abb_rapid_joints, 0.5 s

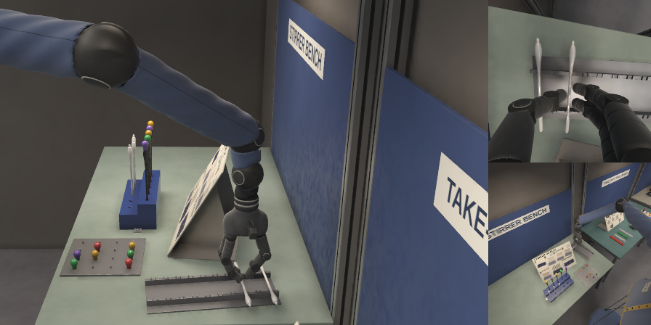R joints 90 49 -123 78 -58 6 -48, 812 -525 63, 0 0 -100, -98 20 0, 9, tips 0 -17 177, 15 15 178, -15 15 178. Torso joints 912. Base. Camera 267 -1819 866, 36 87 -34, 93 -37 3
MoveAbsJ [90.2,49.0,-123.3,77.9,-57.7,6.3,-47.9], vmax, fine, tool0;
g_MoveTo 8.8;
Set_thumb [0.0,-16.6,176.7];
Set_index [15.2,14.7,178.4];
Set_middle [-15.2,14.9,177.9];
Set_torso [912.4];
Set_base [0.0,0.0,0.0];

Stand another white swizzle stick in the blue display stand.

MoveAbsJ [87.9,48.4,-123.0,76.3,-55.7,5.9,-48.4], vmax, fine, tool0;
g_MoveTo 8.4;
Set_thumb [0.0,-16.6,177.1];
Set_index [15.2,14.8,178.7];
